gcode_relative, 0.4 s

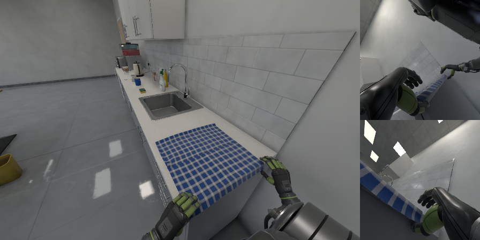R 246 -597 -3, 91 -33 -27, 25 -9 96, 51, tips 14 13 125, 21 79 125, 4 79 125, -12 80 121, -28 81 110. L 243 -177 7, 18 -86 -47, -10 46 -88, 46, tips 15 -16 124, 21 -77 125, 4 -77 125, -12 -78 121, -27 -80 109. Head -28 33. Camera 99 -44 524, 74 -39 -55, -47 -88 0

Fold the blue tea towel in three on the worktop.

T1 G91 G1 X-9.5 Y-0.3 Z14.3 A0.0 B0.0 C0.0 S49.8
T1 M100 (thumb) 0.8 0.3 0.0
T2 G91 G1 X0.1 Y0.6 Z2.6 A0.0 B0.0 C0.0 S46.6
